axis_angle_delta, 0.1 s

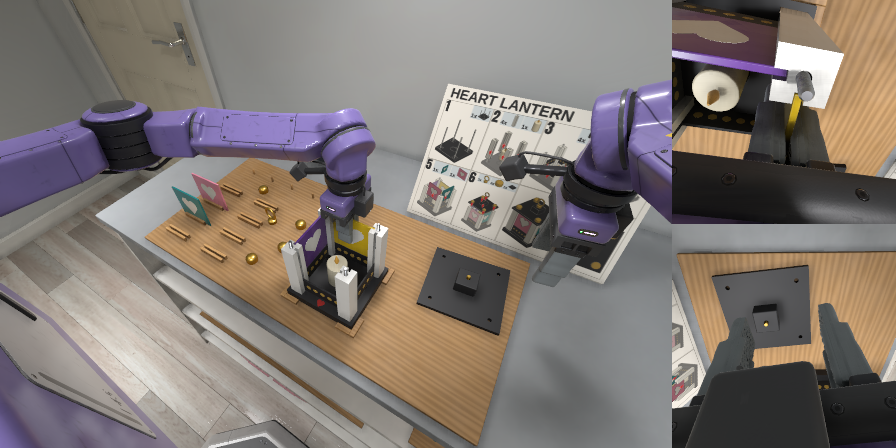R 566 -346 192, 0 0 -100, -98 -19 0, 55. L 527 -33 106, 1 0 -100, 100 1 1, 7. Base. Camera 173 -265 580, 55 41 -73, 55 -83 -5

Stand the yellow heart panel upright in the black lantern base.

right position: 0.0 0.0 0.0
left position: 0.0 0.0 -0.1; rotation: 0.95 0.30 -0.11 0.1; gripper: 2.4
base: 0.0 0.0 0.0
